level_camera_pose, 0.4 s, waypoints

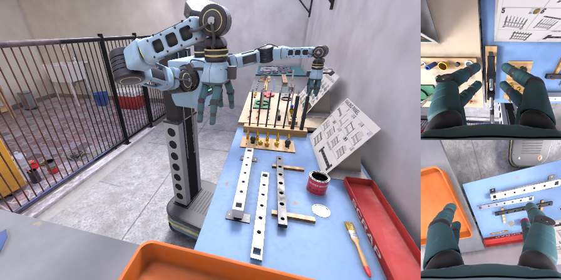R 13 200 550, 0 100 0, 46 0 89, 112, tips 19 -66 131, 19 66 131, -19 66 131, -19 -66 131. L 586 336 1182, 0 100 0, -26 0 -97, 33, tips 19 25 131, 19 -25 131, -19 -25 131, -19 25 131. Base. Camera 618, -1 47 88, 100 3 0
R503550387500600500546500589112t500500500i500500500m500500500r500500500 L647584546500600500474500403033t500500500i500500500m500500500r500500500 B500500500

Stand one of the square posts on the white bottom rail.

L646592545500600500473500404033i500499500m500499500r500501500
